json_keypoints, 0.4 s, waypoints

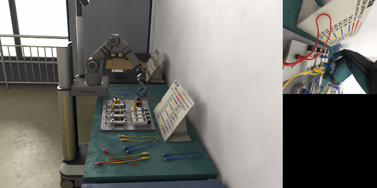R 416 -266 134, -52 -41 -75, 63 -78 0, 2, tips 15 28 90, 19 46 92, 6 38 52. Base. Camera 267 -1864 832, 9 92 -39, 100 -8 6
{"arm": {"points": [478.6, -216.0, 223.2, 409.4, -257.3, 133.7, 422.9, -274.2, 133.6], "thumb": [15.1, 28.2, 90.2], "index": [18.6, 46.4, 91.9], "middle": [5.7, 38.3, 52.3]}, "base": [0.0, 0.0, 0.000]}

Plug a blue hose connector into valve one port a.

{"arm": {"points": [517.3, -250.3, 185.9, 422.3, -286.6, 121.4, 431.2, -304.5, 121.5], "thumb": [17.3, 40.1, 84.3], "index": [17.4, 35.5, 85.0], "middle": [5.7, 38.4, 52.3]}}
